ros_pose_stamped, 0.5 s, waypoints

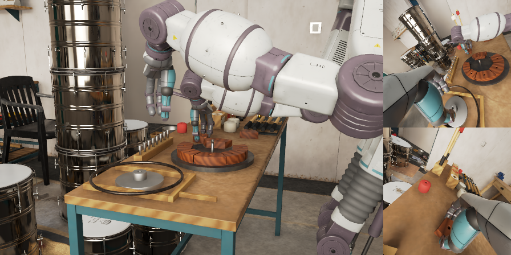R 583 -106 28, 0 0 -100, -12 -99 0, 47, tips 22 26 153, 30 93 154, 6 93 154. L 520 401 215, 0 0 -100, -64 76 0, 50, tips 21 -23 153, 29 -93 154, 6 -93 154. Camera 103 1283 390, 34 -91 -22, -94 -35 1
right_pose: {position: {x: 0.5829, y: -0.1061, z: 0.0276}, orientation: {x: -0.998, y: 0.062, z: -0.001, w: 0.001}}
right_gripper: {position: 0.0466}
right_thumb: {thumb_x: 0.0219, thumb_y: 0.0260, thumb_z: 0.1528}
right_index: {index_x: 0.0302, index_y: 0.0926, index_z: 0.1542}
right_middle: {middle_x: 0.0057, middle_y: 0.0933, middle_z: 0.1539}
left_pose: {position: {x: 0.5200, y: 0.4006, z: 0.2150}, orientation: {x: 0.343, y: -0.939, z: 0.002, w: 0.001}}
left_gripper: {position: 0.0499}
left_thumb: {thumb_x: 0.0214, thumb_y: -0.0228, thumb_z: 0.1529}
left_index: {index_x: 0.0294, index_y: -0.0930, index_z: 0.1543}
left_middle: {middle_x: 0.0055, middle_y: -0.0932, middle_z: 0.1543}

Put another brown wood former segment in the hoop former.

right_pose: {position: {x: 0.5826, y: -0.1056, z: 0.0464}, orientation: {x: -0.998, y: 0.058, z: -0.001, w: 0.001}}
right_gripper: {position: 0.0316}
right_thumb: {thumb_x: 0.0228, thumb_y: 0.0477, thumb_z: 0.1479}
right_index: {index_x: 0.0291, index_y: 0.0768, index_z: 0.1513}
right_middle: {middle_x: 0.0056, middle_y: 0.0854, middle_z: 0.1520}
left_pose: {position: {x: 0.5201, y: 0.4001, z: 0.2150}, orientation: {x: 0.343, y: -0.939, z: 0.002, w: 0.001}}
left_gripper: {position: 0.0501}
left_thumb: {thumb_x: 0.0216, thumb_y: -0.0223, thumb_z: 0.1532}
left_index: {index_x: 0.0294, index_y: -0.0924, index_z: 0.1543}
left_middle: {middle_x: 0.0053, middle_y: -0.0937, middle_z: 0.1543}
